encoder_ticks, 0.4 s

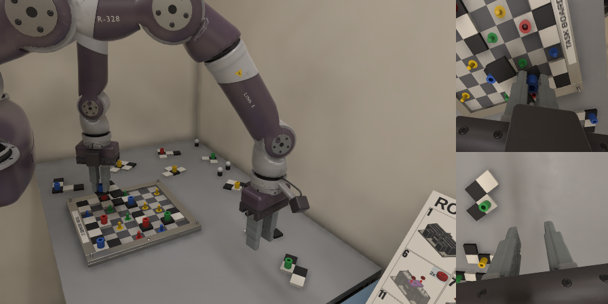R joints 18 52 20 72 0 36 -118, 513 -337 116, 0 1 -100, -99 -17 0, 34. L joints -28 32 35 116 2 -3 -94, 291 64 94, -1 1 -100, -86 51 1, 16. Torso joints 824. Base. Camera 132 -739 533, 53 75 -39, 83 -55 7
2256,2643,2276,2862,2054,2460,701,34,1725,2416,2446,3370,2066,2012,977,16,824,0,0,2048

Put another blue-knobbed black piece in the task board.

2256,2644,2276,2861,2054,2459,701,34,1675,2431,2501,3388,2047,1927,975,0,824,0,0,2048
